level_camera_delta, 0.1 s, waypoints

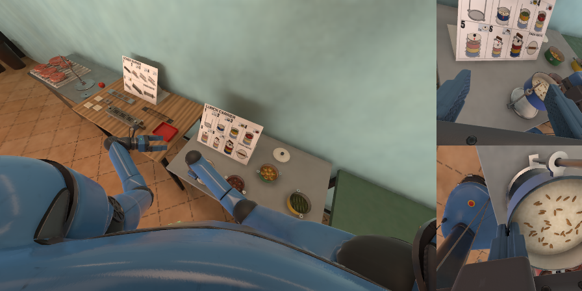R -112 811 314, 0 100 1, 53 -1 85, 4. L -309 671 454, 84 43 33, 48 -31 -82, 94. Base. Camera 1758, 0 84 54, 100 0 0

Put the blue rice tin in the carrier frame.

R500517500500500500496 L501500499501501501500 B500500500
